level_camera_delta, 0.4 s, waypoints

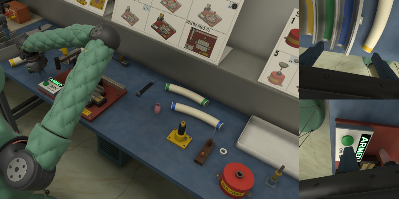R -474 912 1093, 30 95 -7, 23 0 97, 0. L -787 825 1376, 0 100 0, 80 0 -61, 110. Camera 992, 6 68 73, 100 -8 0

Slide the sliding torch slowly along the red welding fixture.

R501454502500500501500 L500500500
